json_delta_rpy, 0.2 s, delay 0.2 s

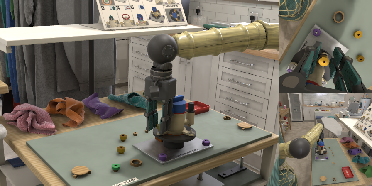R 618 -156 110, 0 0 -100, 99 16 0, 32. Camera -42 660 533, 64 -71 -30, -73 -68 3

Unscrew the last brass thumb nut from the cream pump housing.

{"arm": {"position": {"x": 6.1, "y": -3.6, "z": -0.2}, "rotation": {"roll": 0.1, "pitch": 0.0, "yaw": -23.8}}}
